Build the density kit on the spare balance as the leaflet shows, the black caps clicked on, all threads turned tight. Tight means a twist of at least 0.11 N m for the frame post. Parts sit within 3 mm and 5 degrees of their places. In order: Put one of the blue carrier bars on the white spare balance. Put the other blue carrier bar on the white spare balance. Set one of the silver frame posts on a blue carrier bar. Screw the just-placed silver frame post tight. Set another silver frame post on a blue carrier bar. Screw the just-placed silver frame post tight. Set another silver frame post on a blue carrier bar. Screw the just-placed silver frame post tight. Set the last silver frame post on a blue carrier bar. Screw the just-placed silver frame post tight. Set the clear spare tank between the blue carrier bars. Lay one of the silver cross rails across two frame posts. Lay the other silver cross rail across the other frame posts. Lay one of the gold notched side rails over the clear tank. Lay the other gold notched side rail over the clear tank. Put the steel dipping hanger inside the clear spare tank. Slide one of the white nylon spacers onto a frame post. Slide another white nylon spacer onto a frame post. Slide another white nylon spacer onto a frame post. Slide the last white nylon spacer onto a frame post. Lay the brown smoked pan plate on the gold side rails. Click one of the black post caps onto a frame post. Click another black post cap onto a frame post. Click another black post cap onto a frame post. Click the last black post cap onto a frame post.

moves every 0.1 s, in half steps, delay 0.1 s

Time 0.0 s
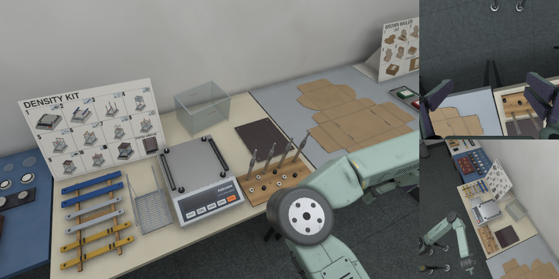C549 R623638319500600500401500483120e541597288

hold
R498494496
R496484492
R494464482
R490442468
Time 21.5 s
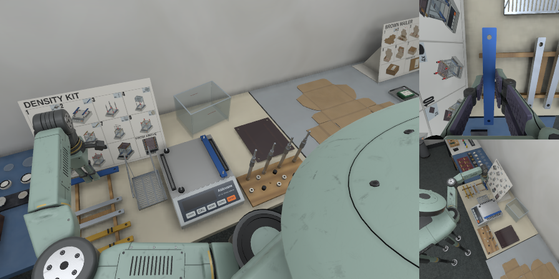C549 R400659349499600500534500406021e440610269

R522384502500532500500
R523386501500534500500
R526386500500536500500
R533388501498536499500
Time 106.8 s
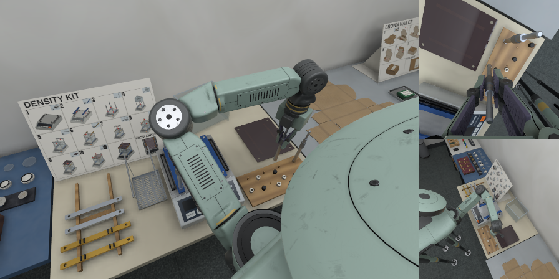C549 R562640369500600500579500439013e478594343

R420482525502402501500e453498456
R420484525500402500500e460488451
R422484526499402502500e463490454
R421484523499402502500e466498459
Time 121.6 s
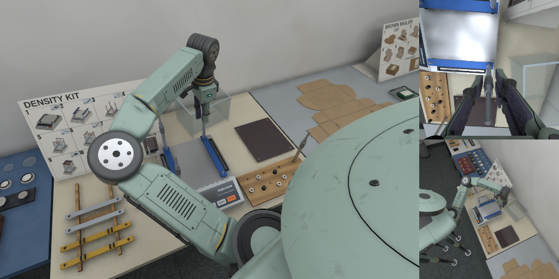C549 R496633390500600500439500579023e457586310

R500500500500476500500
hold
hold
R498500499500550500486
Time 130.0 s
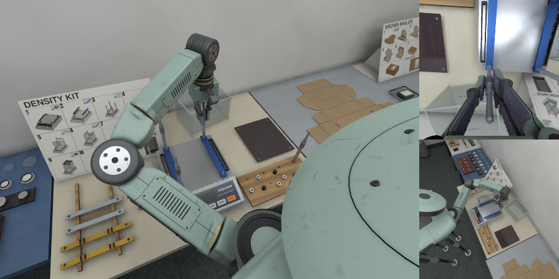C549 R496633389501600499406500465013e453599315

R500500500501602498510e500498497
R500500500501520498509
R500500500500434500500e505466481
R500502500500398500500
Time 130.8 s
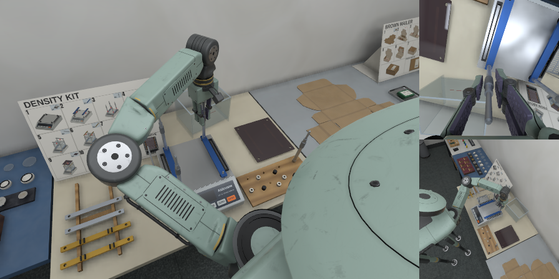C549 R496633389500600500438500422023e455590311

R499502502498390499500e499504502
R500500500500390500500e500500503
R500498500499392502500e502498501
R500500500499390502500e500504503
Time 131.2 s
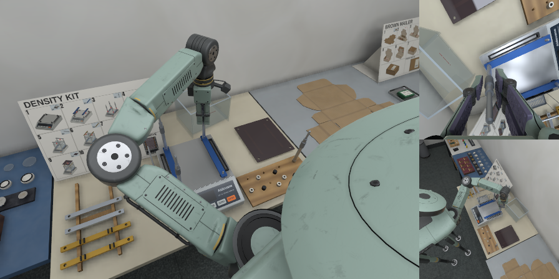C549 R496633389500600500516500401023e455591311

R500500500500388500500e500498500
R500500500500390500500e498500499
R500500500500390500500e501496498
R500502500500388500500e500502500
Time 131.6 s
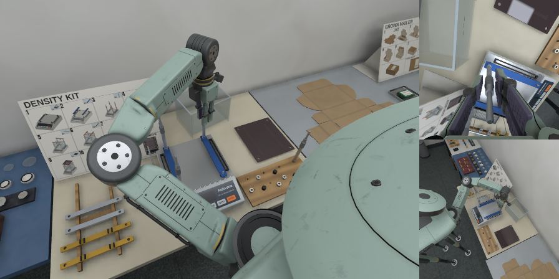C549 R496633389500600500578500437023e455591311

R500500500500388500500e501496498
R500500500500388500500e500502503
R500498500499388502500e503496500
R500500500498392499500e500502503
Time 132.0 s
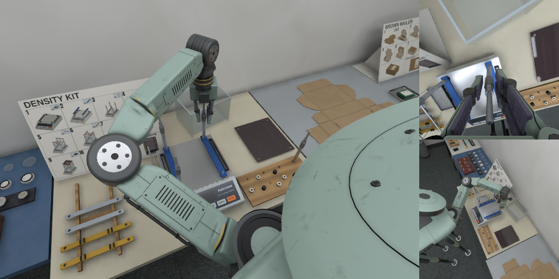C549 R496633389500600500599500517023e455591311

R500500500500388500500e499502502
R500502500500388500500e499504502
R500500500499388502500e501498498
R500500500498390499500e500500500
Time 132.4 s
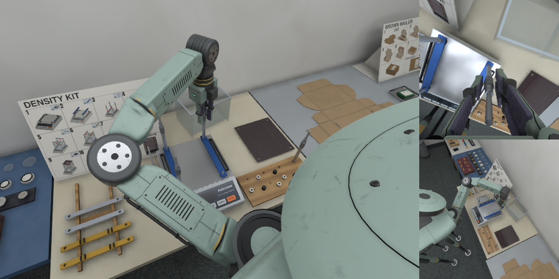C549 R496633389500600500544500590023e455591311

R500500500500388500500e497504503
R500500500499388502500e500500500
R500500500499394502500
R500498500500436500500
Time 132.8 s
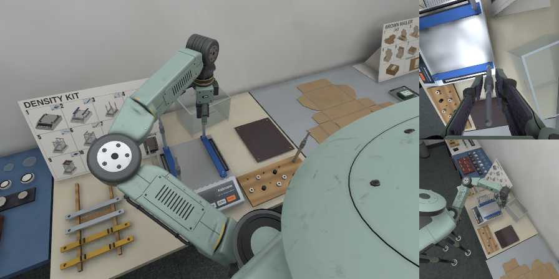C549 R496633390500600500464500593023e455589311

R500498500500480500500
hold
R500502500500500500500
hold
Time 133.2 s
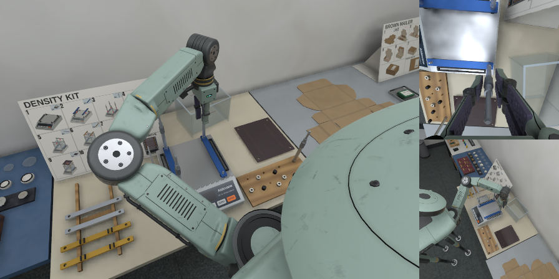C549 R496633389500600500455500589023e456588310

R500500500500500500484
hold
hold
hold
hold
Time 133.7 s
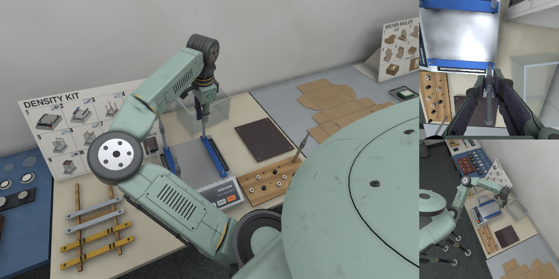C549 R496633389500600500455500589014e456588310

hold
R499500502501508498500
R499500502501546498500
R499500502500588500500
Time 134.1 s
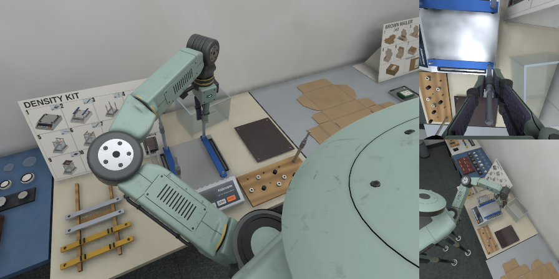C549 R496633389501600500461500592013e455590311

R499500502500608500500e488542521
R499500502501610498500
R499498502501612498500
R499498502501610498500
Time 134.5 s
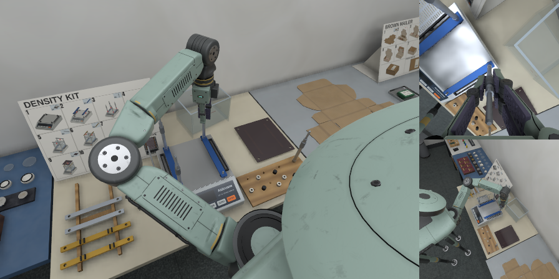C549 R496633389500600499539500592013e453598315

R499498502501610498500e497510503
R502498501501612498500e500500500
R502498501503612500500e501494496
R502498501501612498500
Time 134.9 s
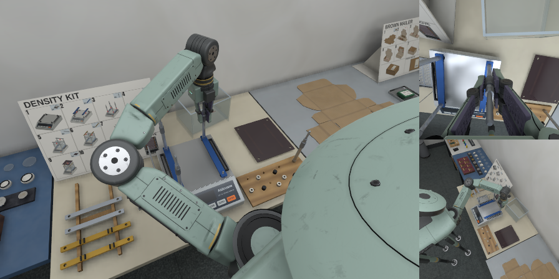C549 R496633389500600499594500534013e453599315

R500498500501610498500e498500499
R500498500501610498500e500498500
R500498500501612498500e501492496
R500498500501612498500
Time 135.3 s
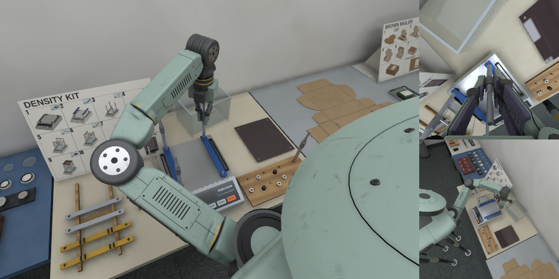C549 R496634389500600499588500453013e453599315

R500498500501612498500e500502500
R500498500501610498500e500500500
R500498500501610498500e499504502
R500498500500610500500e500498500
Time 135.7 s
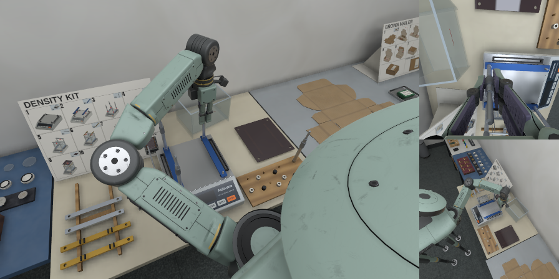C549 R496634389500600500524500403013e452600315

R500498500500610500500e502498501
R500498500500608500500e501494498
R500498500500608500500
R500498500501612498500e500498497
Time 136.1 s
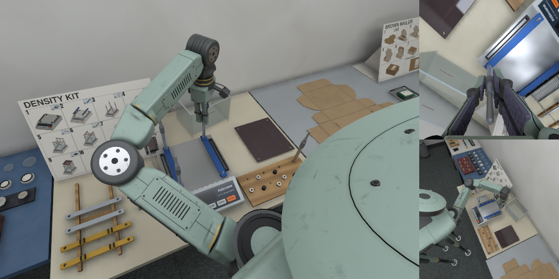C549 R496634390500600500444500417013e452600316

R500498500501610498500e501496498
R498498499500606500500e502490494
R500498500500578500500e503488497
R500498500500546500500
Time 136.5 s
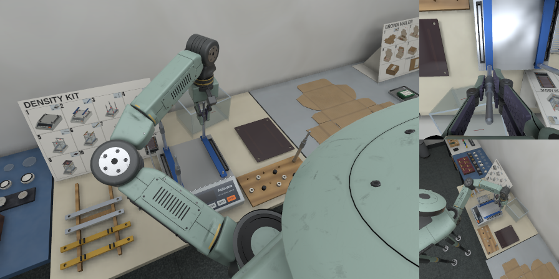C549 R496634389501600500404500473014e453599315

R500498500500520500500
R499498502500508500500
R499498502500510500500
R499498502500516500500
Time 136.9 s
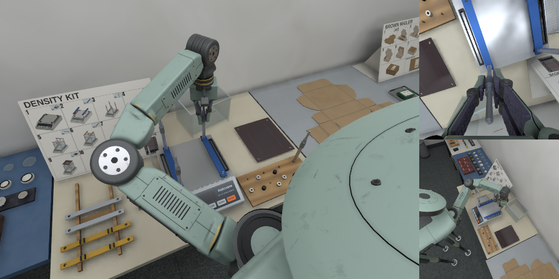C549 R496634389501600499400500494013e453599315

R499498502500518500500
R500498500503518500500
R500498500503512500500
hold
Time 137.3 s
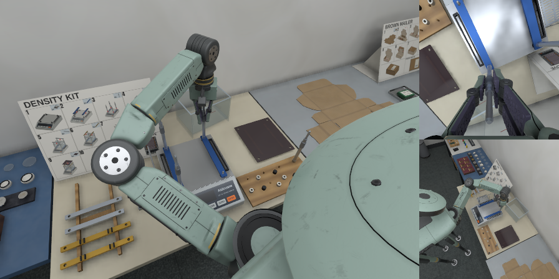C549 R496633389500600500400500507013e452600316

hold
R499498502500506500500
R499498502500512500500
R499498502500514500500
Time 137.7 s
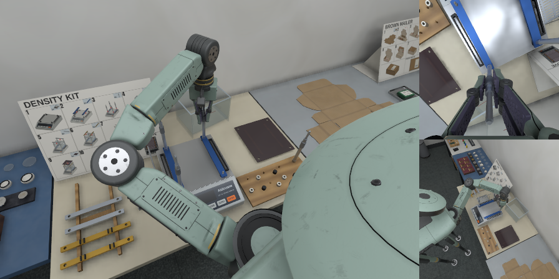C549 R496633389501600500401501510013e452601316

R499498502500514500500
R499498502500510500500
hold
hold
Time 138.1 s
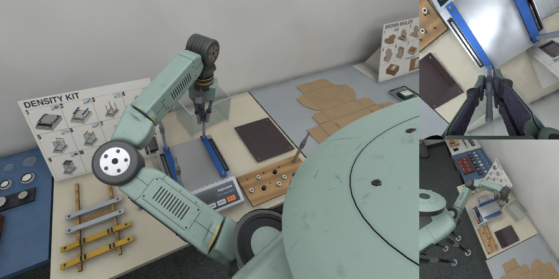C549 R496633389500600499402501517013e452601316

R500500500500500500500
hold
hold
hold
R500500500500500500520
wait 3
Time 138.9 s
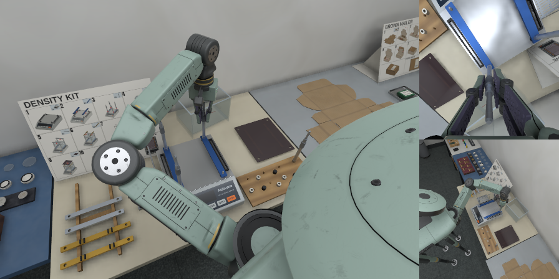C549 R496633389500600499402501518021e452601316

hold
hold
hold
R500490500500494500500
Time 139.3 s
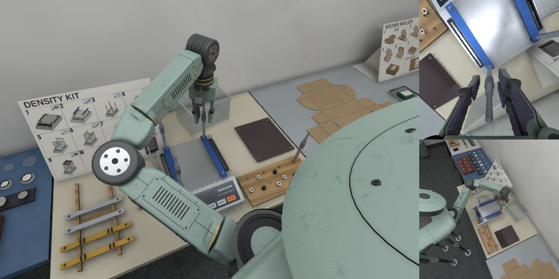C549 R496633389500600499402501518033e452601316

R499474502502488501500
R500448500502474501500
R498426499500458500500
R500416500500454500500
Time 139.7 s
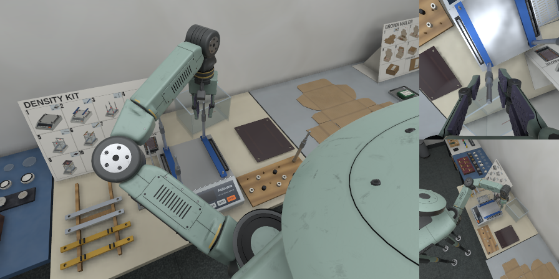C549 R496625389500600500400500503033e454597316

R502422501500458500500
R513446497500460500500
R528468494500462500500
R557490490500458500500
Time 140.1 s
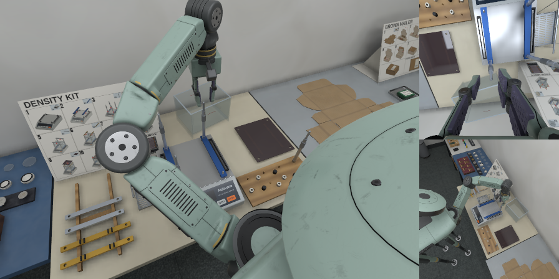C549 R499610389500600500406500467033e460585316

R587506486500446500500
R606514481499440502500e526484522
R616516479500436500500e527500540
R616516479500434500500e528510551
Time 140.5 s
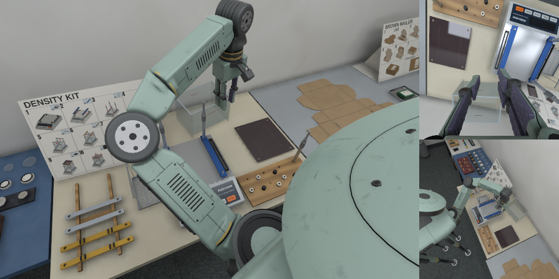C549 R521612385499600500429500430033e466582321

R613516479500432500500e535510555
R617518480500432497500e543512558
R617516480500434497500e549512561
R616516479501432498500e557512563
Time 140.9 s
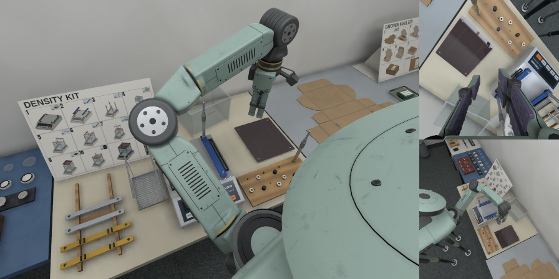C549 R543616381500600500466500406033e472583330

R616516479500432500500e565506556
R616516479498432499500e572506554
R615516480501432498500e578510553
R605522483501440498500e571512546
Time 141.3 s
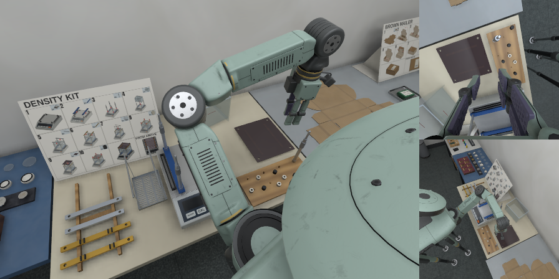C549 R572620376499600500522500402033e492585346

R590528485501448498500e565516540
R556530492501466498500e539516525
R528528494500482497500
R507518498
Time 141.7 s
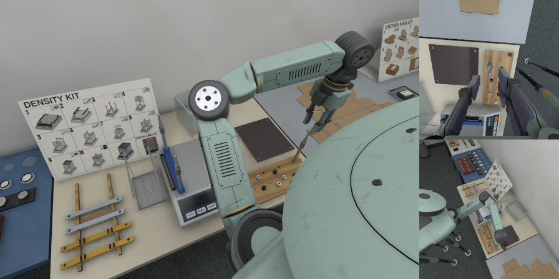C549 R586625373499600500546501411033e501587351

R500506500500498500500
hold
hold
R500508500
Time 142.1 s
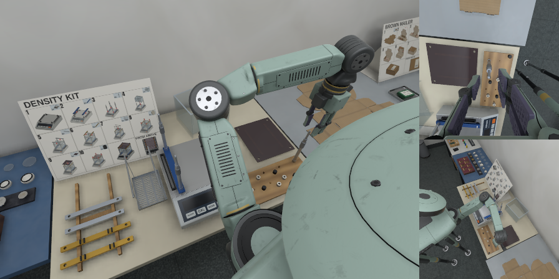C549 R586627373500600500548500412033e501588351

R500520500
R499540502
R499556502
R499568502
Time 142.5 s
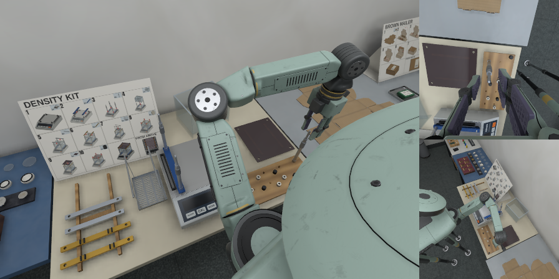C549 R586633373500600500548500412033e501590352

R500568500
R500556500500502497500
R500538500
R498526499
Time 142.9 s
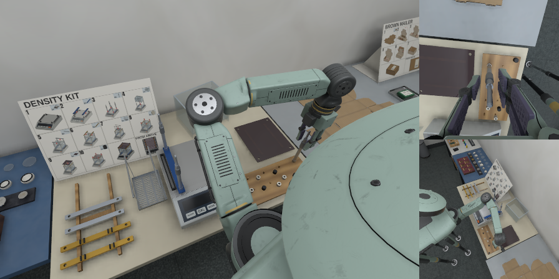C549 R586647373501600500547500412033e498596355

R500520500
hold
R500502500
R500500500500500500466
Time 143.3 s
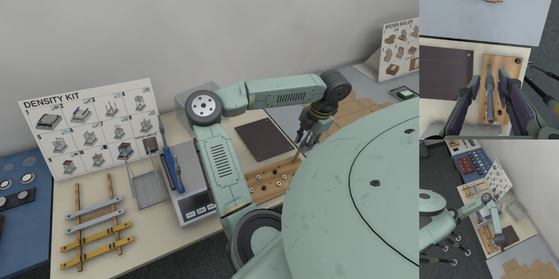C549 R586650373501600500547500412033e498598355

hold
hold
hold
hold
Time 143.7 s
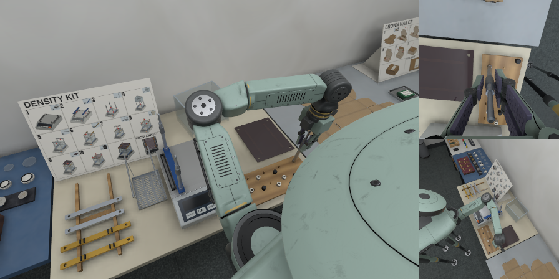C549 R586650374501600500547500412014e498598355

hold
hold
hold
hold
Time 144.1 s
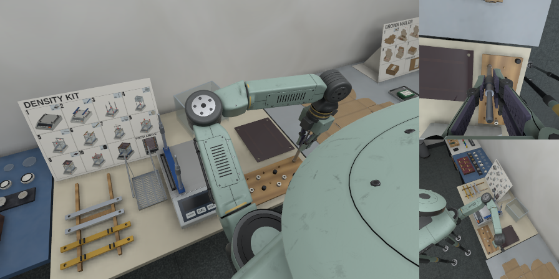C549 R586650374501600500547500412013e498598355

hold
R500486500
R498472499500498500500
R497462497500494500500
